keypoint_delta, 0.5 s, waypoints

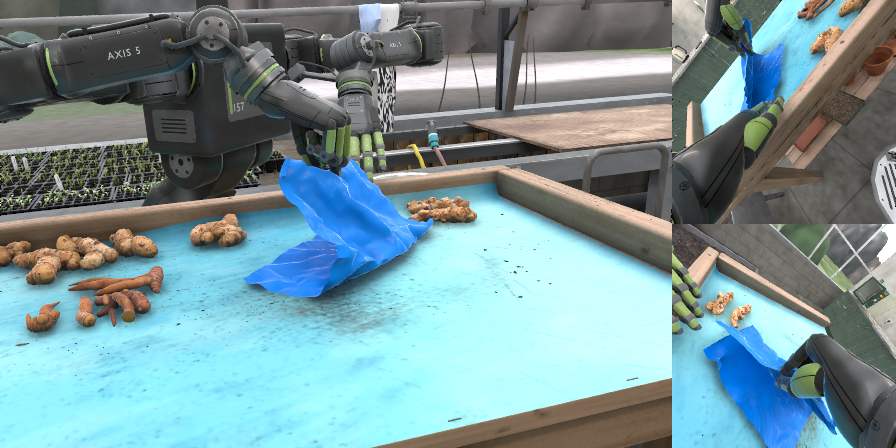R -18 181 741, 9 100 -1, 99 -10 -11, 0, tips 14 41 125, 16 52 126, 6 45 63, -10 43 56, -22 41 51. L 13 236 1001, 1 100 7, 3 -7 100, 29, tips 55 -104 74, 26 -142 99, 4 -154 102, -17 -143 100, -39 -123 85. Camera 1181, -1 31 95, 100 5 0

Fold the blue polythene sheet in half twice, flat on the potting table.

R500500500500500500500500500t503520492i504481492m500500500r500500500l501499501 L430500478493505469512494480t500500501i501501501m500500500r500500500l500501501
